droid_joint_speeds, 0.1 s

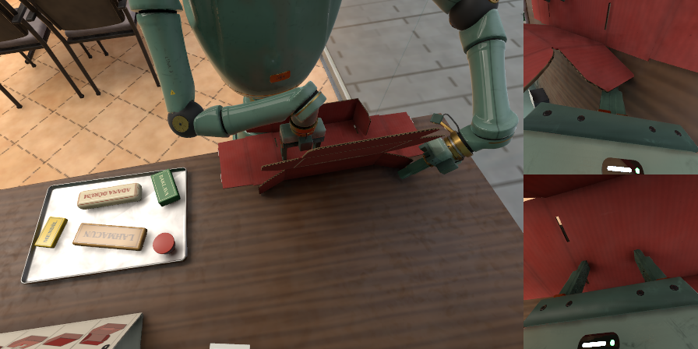R joints 38 11 -69 104 81 -131 130, 323 -2 815, 1 0 -100, 13 99 0, 80. L joints 58 45 -75 67 138 -78 17, 486 233 827, -10 -66 -74, 11 74 -67, 0. Torso joints 357. Base. Camera 729 -217 1482, -49 12 -86, 31 95 -5

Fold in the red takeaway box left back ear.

[0.00, 0.00, 0.00, 0.00, 0.00, 0.00, 0.00, 0.27, -0.07, 0.11, 0.01, 0.20, -0.06, 0.10, 0.02, 1.00, 0.000, 0.000, 0.000, 0.00]
